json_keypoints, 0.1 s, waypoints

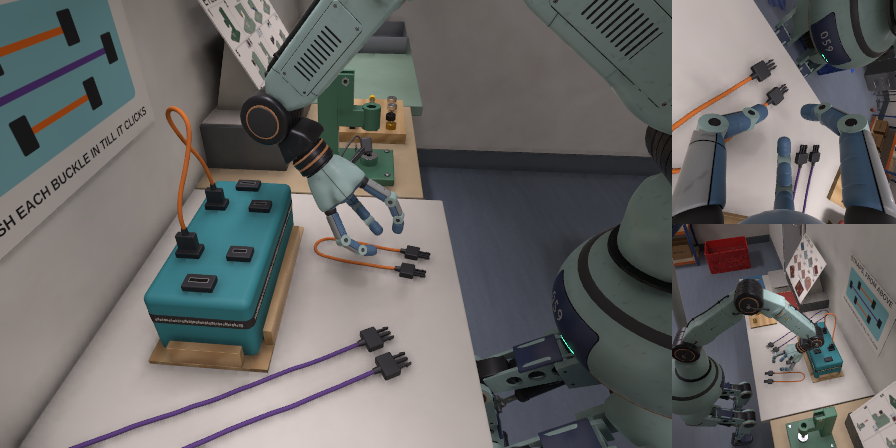R 344 -60 83, -65 14 -74, -20 92 35, 44, tips 0 -30 147, 26 15 147, -26 15 147. Base. Camera 374 465 499, 6 -79 -61, -100 -7 0
{"arm": {"points": [422.1, -76.2, 172.1, 349.9, -89.1, 71.9, 337.2, -30.1, 94.1], "thumb": [0.0, -29.7, 147.0], "index": [26.3, 15.2, 147.0], "middle": [-26.2, 15.2, 146.8]}, "base": [0.0, 0.0, 0.000]}

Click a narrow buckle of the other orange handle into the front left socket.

{"arm": {"points": [408.1, -80.8, 124.4, 324.6, -91.4, 33.0, 315.6, -32.3, 57.1], "index": [26.3, 15.1, 147.0], "middle": [-26.2, 15.1, 146.9]}, "base": [-0.7, 0.0, 0.000]}
